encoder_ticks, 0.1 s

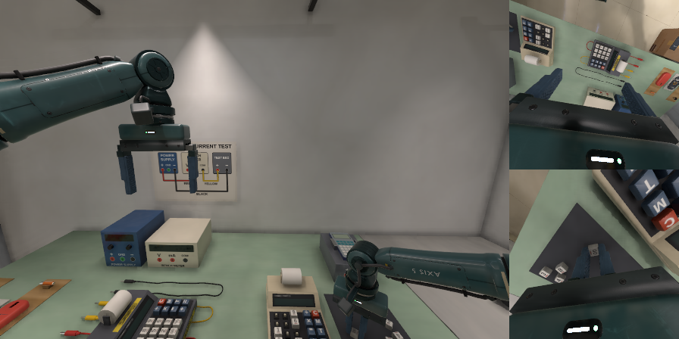R joints 98 49 -116 92 -85 71 -100, 491 -281 18, 0 0 -100, 62 78 0, 17. L joints 127 24 -93 64 117 -115 45, 485 159 407, 0 0 -100, 0 100 0, 110. Torso joints 379. Base. Camera 122 -5 513, 98 -5 -20, -5 -100 0
3163,2608,733,3099,1076,2851,909,17,3493,2320,992,2774,3374,737,2562,110,379,0,0,2048

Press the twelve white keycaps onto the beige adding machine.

3176,2612,738,3106,1083,2866,909,9,3493,2321,992,2775,3375,737,2563,110,379,0,0,2048
